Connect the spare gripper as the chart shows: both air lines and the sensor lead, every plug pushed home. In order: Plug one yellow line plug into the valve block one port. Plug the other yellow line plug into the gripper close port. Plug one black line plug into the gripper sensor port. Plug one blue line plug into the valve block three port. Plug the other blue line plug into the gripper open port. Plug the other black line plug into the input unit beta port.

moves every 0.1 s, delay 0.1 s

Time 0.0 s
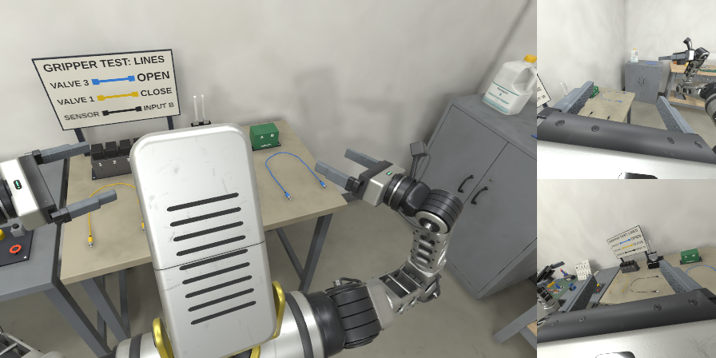C542 R541600380427507568568523570110e601665349 L433595358577507564561523424110e376660306

hold
B500500497
B500500489
B500500478
R501500500 B500500466
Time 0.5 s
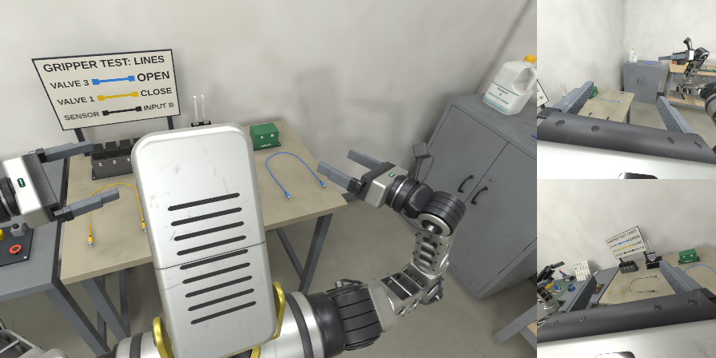C542 R542600379428507569569523569110e602665347 L434595358578507562560523423110e376660307

B500500456
L501500501 B500500448
B500500440
R501500499 B500500433
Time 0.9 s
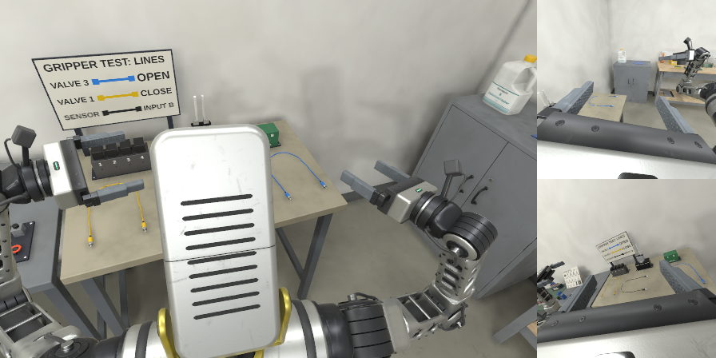C542 R554600372438507578577523559110e610665333 L444595366585507552549523416110e380660322

B500500428
B500500425
B500500424
B500500423
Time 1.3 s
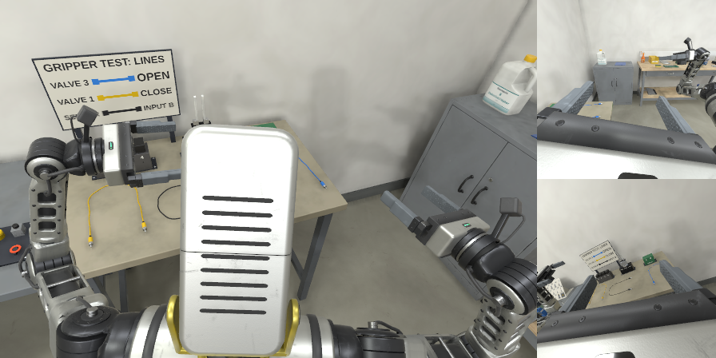C542 R574600355459507591589523539110e618665307 L466595376595507529527523406110e392660347

B500500424
B500500427
B500500432
B500500439
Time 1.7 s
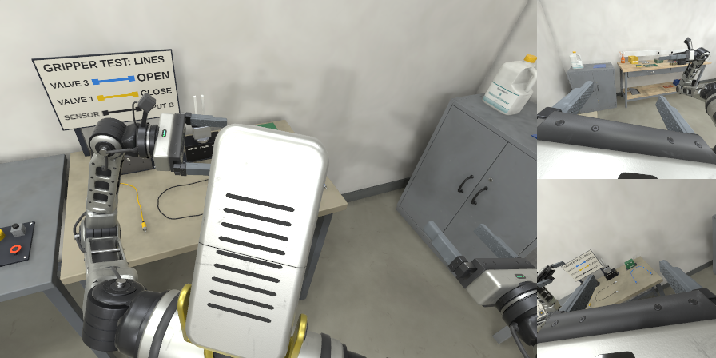C542 R589600335481507598596523517110e620665278 L489595380600507507505523403110e409660369

B500500446
R500500501 B500500454
B500500464
B500500475
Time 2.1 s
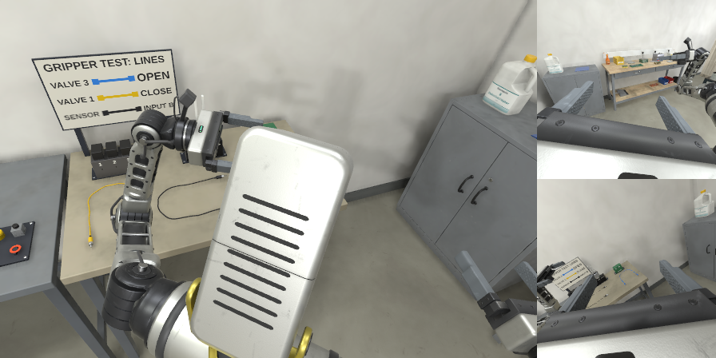C542 R596600320497507600597523502110e617665257 L504595380599507491489523403110e425660383

R499500501 L499500500 B500500486
B501500495
L499500500 B507500500
R500500501 B516500500
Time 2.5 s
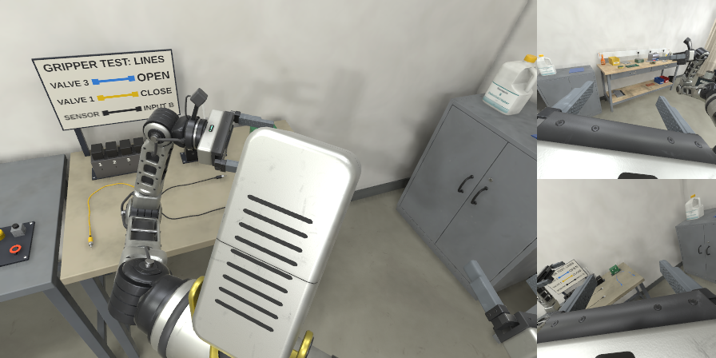C542 R597600316500507600597523498110e616665251 L507595380599507487486523404110e430660386

B525500500
B534500499
B542500499
B549500499
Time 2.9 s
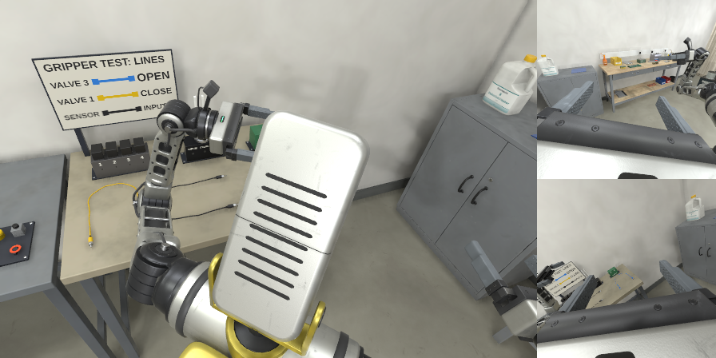C542 R603600327500507600597523498110e621665260 L513595391599507487486523404110e435660395

B555500499
B560500499
B563500499
B566500499
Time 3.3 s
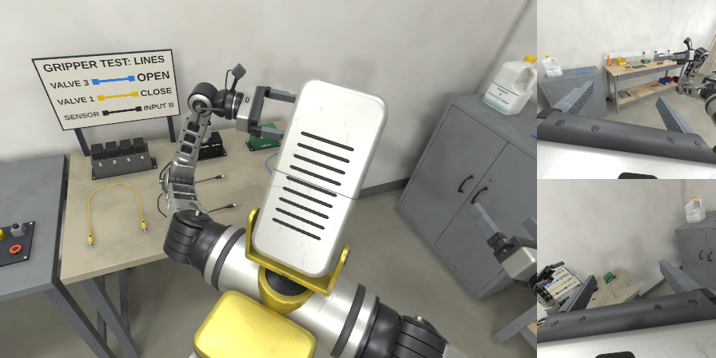C542 R615600349501507600597523498110e632665281 L526595413599507487486523404110e447660417

B567500499
B568500499
B566500499
B564500499
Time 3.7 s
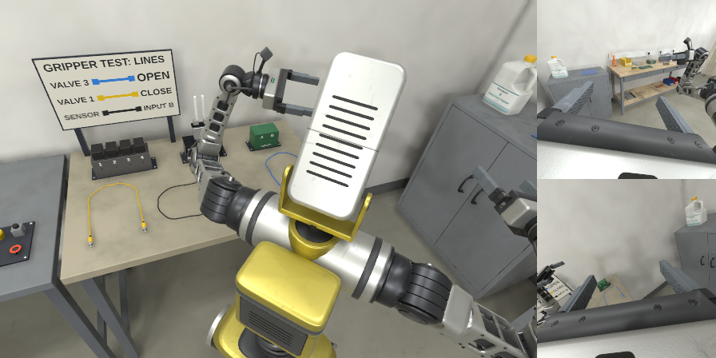C542 R630600375501507600597523497110e646665307 L540595440599507487485523404110e461660443

B560500499
B555500499
B549500500
B542500500
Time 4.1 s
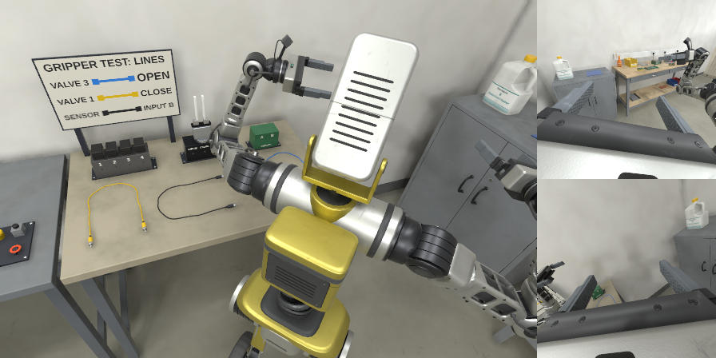C542 R642600398501507600597523497110e659665330 L553595462599507486485522404110e475660467

B535500499
B526500499
B517500500
B508500500
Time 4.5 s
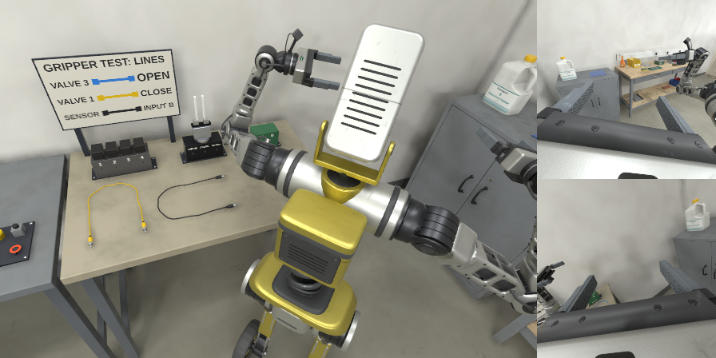C542 R649600410501507600597523497110e667665344 L560596474599507486485522404110e483660481

B502500504
B500500515
B500500529
L499500501 B500500541
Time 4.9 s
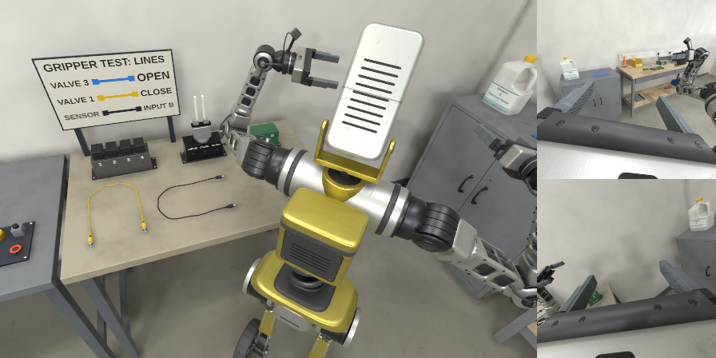C542 R649600413499507600597523499110e669665348 L559595476599507488487523404110e482660481

R499500501 B500500552
L499500500 B500500561
B500500567
R500500501 B500500571
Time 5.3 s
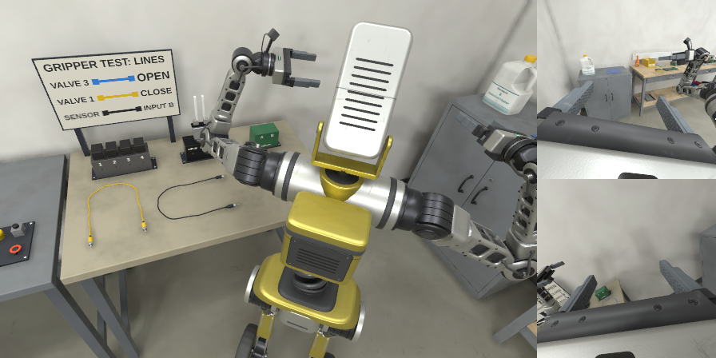C542 R641600431481507598596523516110e672665366 L541595476600507506504523403110e467660470

B500500573
B500500572
B500500569
B500500563
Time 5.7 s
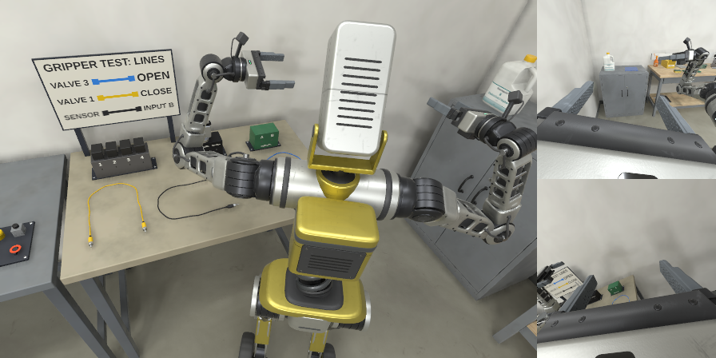C542 R627600450460507591590523537110e672665394 L519595472596507528526523406110e448660449

B500500554
B500500543
R501500499 B500499532
B500499519
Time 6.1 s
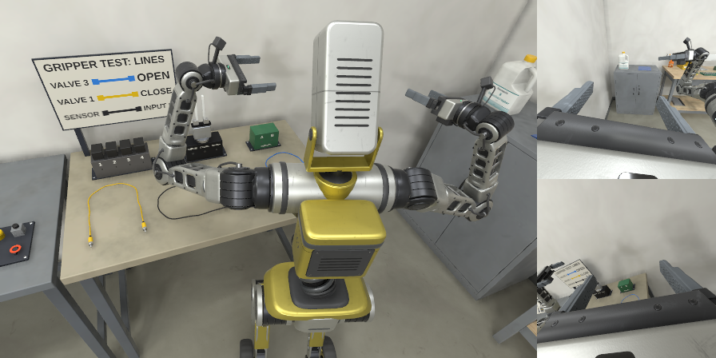C542 R615600461447507584583523551110e667665415 L505595466590507543540523411110e438660431

L501500500
R501500499 L501500500
hold
R500500500
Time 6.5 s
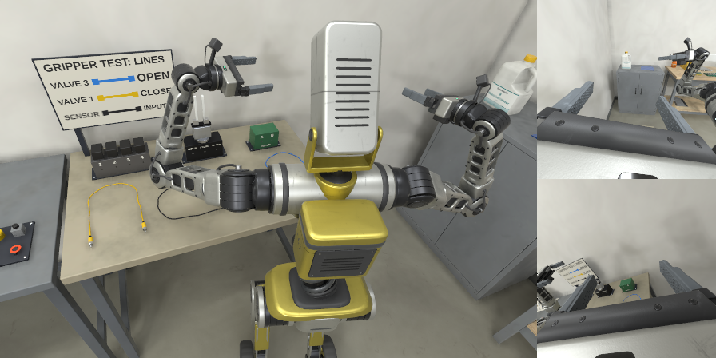C542 R614600462445507583582523552110e666665419 L504595465589507544542523412110e436660428

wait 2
L495504502499495501500
L489510504498489503495
L479518507496481505500
L470525510494473506496
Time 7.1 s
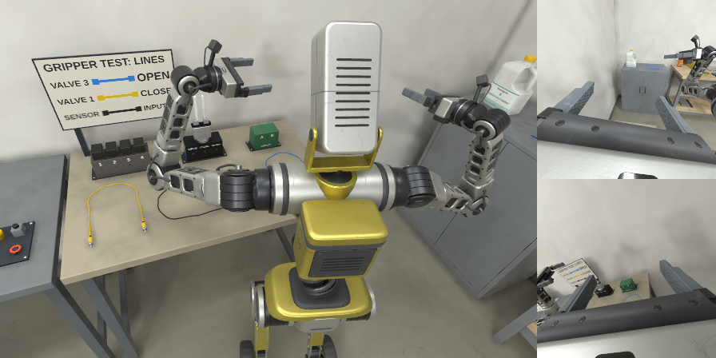C542 R614600463445507583582523552110e666665419 L502597466585510551548522415105e434660425

L464529511492469506500e481498462
L462531511491467506497e485496466
L461532511490467506500e487492471
L461531509489467504496
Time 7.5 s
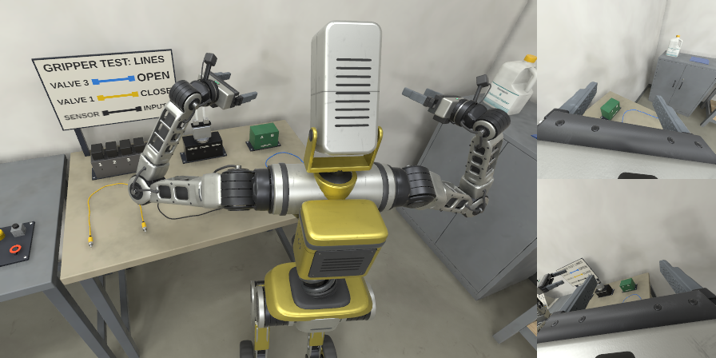C542 R614600462445507583582523553110e666665419 L487610471553524581579520442098e426660409

L461531508489466502500
L461532506489466502496
L461531505489467501500
L461531504489467499496e495480500
